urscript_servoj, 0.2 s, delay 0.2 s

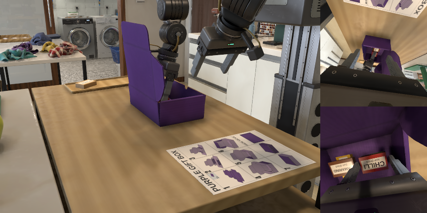R joints 88 -2 -115 83 -63 -14 -7, 545 -3 42, 26 2 -97, 6 -100 0, 84. L joints 96 54 -106 101 -52 25 52, 515 259 182, -2 -57 -82, 100 -3 -1, 77. Torso joints 832. Base. Camera 939 903 351, -38 -86 -33, -91 41 0
servoj([1.5283, -0.0414, -2.0143, 1.4568, -1.0937, -0.2525, -0.1218]) # right
rq_move(60) # right
servoj([1.6735, 0.9393, -1.8428, 1.7714, -0.9088, 0.4353, 0.9122]) # left
rq_move(77) # left
set_torso([0.832])
set_base([0.000, 0.000, 0.0000])

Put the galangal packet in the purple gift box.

servoj([1.6156, -0.0133, -1.9475, 1.5991, -1.1869, -0.2265, -0.0174]) # right
rq_move(25) # right
servoj([1.6741, 0.9406, -1.8424, 1.7740, -0.9088, 0.4342, 0.9131]) # left
set_base([0.000, 0.000, 0.0001])
